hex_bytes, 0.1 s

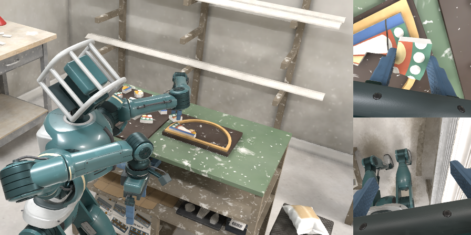R -48 828 909, 0 100 0, -21 0 -98, 110. L 85 1055 1858, -1 100 0, -46 0 89, 47. Base. Camera 1965, 4 50 87, 100 -8 0

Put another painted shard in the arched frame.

8008008008008008000007417BA81B8028037CBA9B800800800
